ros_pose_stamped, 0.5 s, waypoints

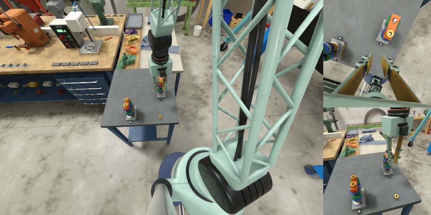R 553 188 201, 0 0 -100, 23 -97 0, 34. Camera 48 207 793, 51 -3 -86, -5 -100 0
pose: {position: {x: 0.5530, y: 0.1881, z: 0.2013}, orientation: {x: 0.993, y: 0.116, z: -0.001, w: 0.001}}
gripper: {position: 0.0337}

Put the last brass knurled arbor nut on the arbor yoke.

pose: {position: {x: 0.4813, y: 0.1942, z: 0.1384}, orientation: {x: 0.920, y: 0.392, z: -0.013, w: 0.005}}
gripper: {position: 0.0331}
